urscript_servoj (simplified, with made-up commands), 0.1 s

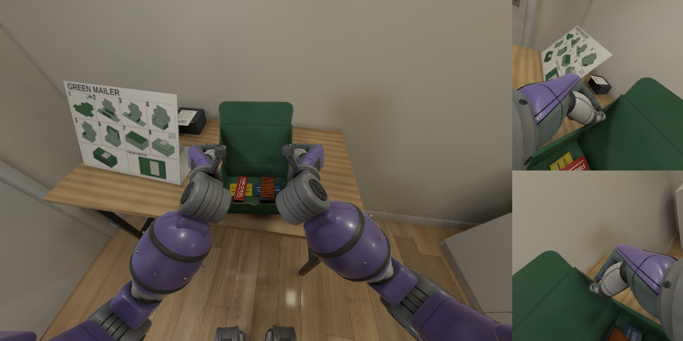R joints 43 23 -44 129 -33 -90 130, 524 -103 982, 83 36 -42, 40 -92 1, 0, tips 17 38 124, 16 53 126, 6 45 63, -10 43 56. L joints 34 14 -32 129 -34 -79 118, 527 105 975, 82 -39 -42, -43 -90 0, 0, tips 18 -39 124, 17 -55 126, 6 -45 63, -10 -43 55. Torso joints 431. Base. Head 0 50. Camera 164 0 1309, 64 0 -77, 0 -100 0
right: servoj([0.7583, 0.3969, -0.7635, 2.2565, -0.5704, -1.5653, 2.2671])
right: rq_move(255)
right: set_thumb([0.017, 0.038, 0.124])
right: set_index([0.016, 0.053, 0.126])
right: set_middle([0.006, 0.045, 0.063])
right: set_ring([-0.010, 0.043, 0.056])
left: servoj([0.5932, 0.2433, -0.5642, 2.2535, -0.6008, -1.3762, 2.0626])
left: rq_move(255)
left: set_thumb([0.018, -0.039, 0.124])
left: set_index([0.017, -0.055, 0.126])
left: set_middle([0.006, -0.045, 0.063])
left: set_ring([-0.010, -0.043, 0.055])
set_torso([0.431])
set_base([0.000, 0.000, 0.0000])
set_head([0.0008, 0.8709])

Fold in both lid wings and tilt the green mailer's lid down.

right: servoj([0.7444, 0.4018, -0.7707, 2.2633, -0.5765, -1.5439, 2.2797])
right: set_thumb([0.016, 0.049, 0.120])
right: set_index([0.019, 0.036, 0.119])
left: servoj([0.5781, 0.2432, -0.5719, 2.2572, -0.6117, -1.3584, 2.0772])
left: set_thumb([0.019, -0.051, 0.120])
left: set_index([0.019, -0.037, 0.119])
